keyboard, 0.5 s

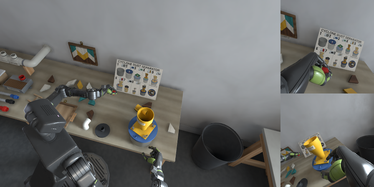R 117 1012 340, -60 47 65, 73 -1 69, 24, tips 15 20 125, 15 74 126, 6 43 74, -10 40 66, -21 39 60. L -113 1111 842, 79 61 6, 10 -4 -99, 0, tips 18 -37 122, 17 -49 124, 7 -46 60, -10 -43 56, -22 -42 51. Base. Camera 1314, 6 80 60, 100 -7 0

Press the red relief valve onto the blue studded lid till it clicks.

R> s1 x1 L> s1 B -15 -57 4.0
